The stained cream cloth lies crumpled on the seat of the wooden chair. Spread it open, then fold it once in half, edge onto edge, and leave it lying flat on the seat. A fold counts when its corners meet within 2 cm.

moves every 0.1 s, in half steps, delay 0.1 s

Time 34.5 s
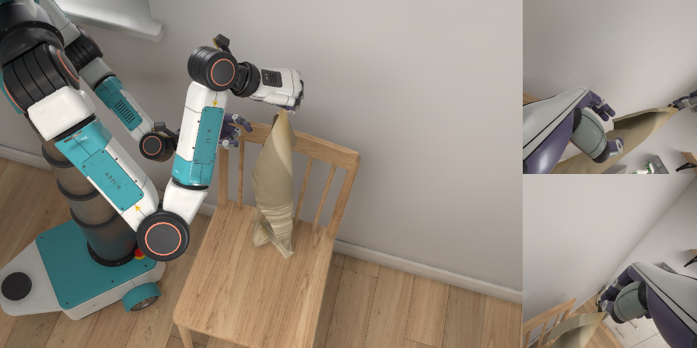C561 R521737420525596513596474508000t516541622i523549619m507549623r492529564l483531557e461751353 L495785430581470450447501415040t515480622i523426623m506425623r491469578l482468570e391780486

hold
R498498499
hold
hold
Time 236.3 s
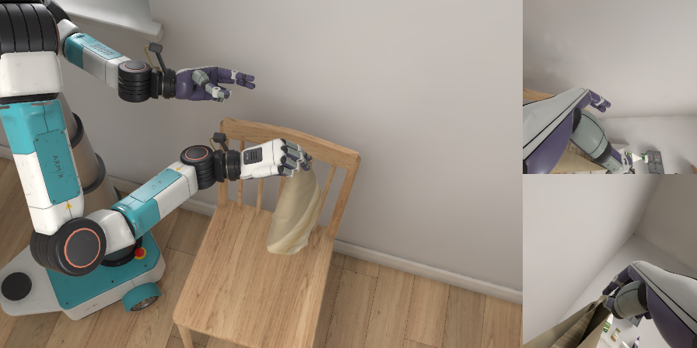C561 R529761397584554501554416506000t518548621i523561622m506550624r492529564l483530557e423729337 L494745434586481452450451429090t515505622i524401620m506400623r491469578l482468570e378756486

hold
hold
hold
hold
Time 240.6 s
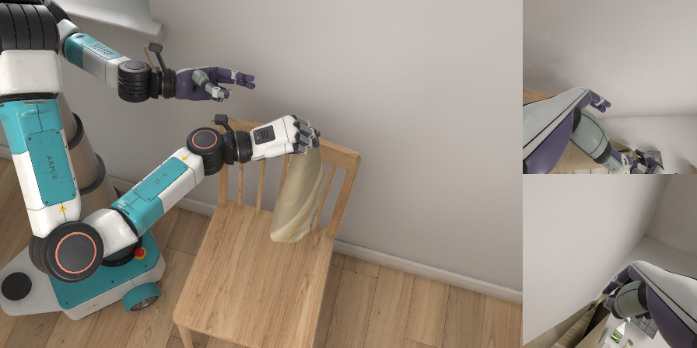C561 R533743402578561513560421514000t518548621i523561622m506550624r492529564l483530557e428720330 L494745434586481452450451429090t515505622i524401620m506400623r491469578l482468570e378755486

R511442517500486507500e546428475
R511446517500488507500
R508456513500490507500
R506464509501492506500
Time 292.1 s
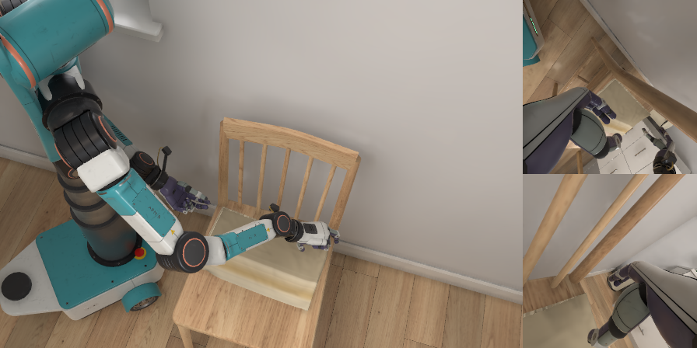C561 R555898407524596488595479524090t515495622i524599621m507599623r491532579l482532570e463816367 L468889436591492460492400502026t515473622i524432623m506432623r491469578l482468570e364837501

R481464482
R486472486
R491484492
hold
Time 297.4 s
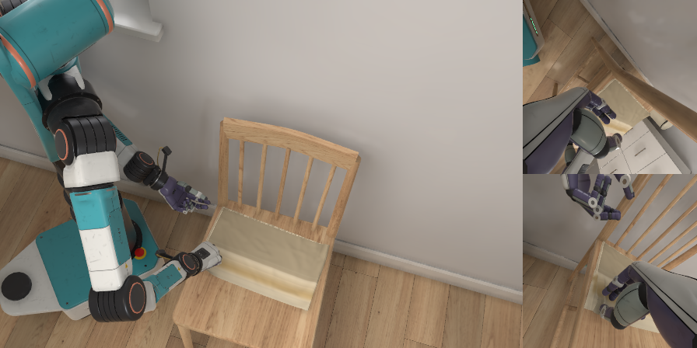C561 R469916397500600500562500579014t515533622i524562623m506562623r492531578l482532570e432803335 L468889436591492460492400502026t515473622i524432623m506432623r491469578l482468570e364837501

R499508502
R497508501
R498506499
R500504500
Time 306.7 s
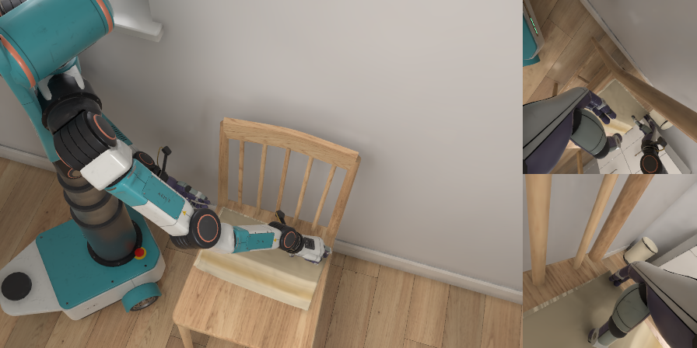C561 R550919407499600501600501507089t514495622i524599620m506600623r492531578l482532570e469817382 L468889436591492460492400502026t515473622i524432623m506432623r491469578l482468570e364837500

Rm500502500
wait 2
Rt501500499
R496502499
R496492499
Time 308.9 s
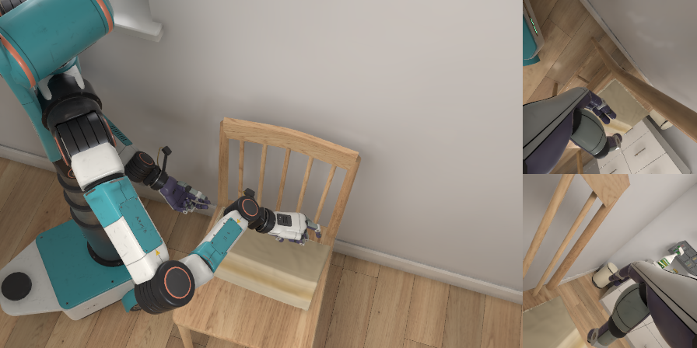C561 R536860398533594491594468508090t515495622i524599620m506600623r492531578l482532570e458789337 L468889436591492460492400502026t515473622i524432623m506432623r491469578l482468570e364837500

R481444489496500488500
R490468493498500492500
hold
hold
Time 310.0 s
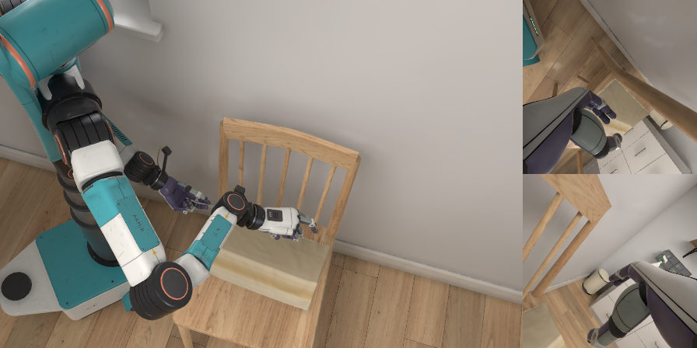C561 R533850396541591489591460509090t515495622i524599620m506600623r492531578l482532570e458779332 L468889436591492460492400502026t515473622i524432623m506432623r491469578l482468570e364837500

done
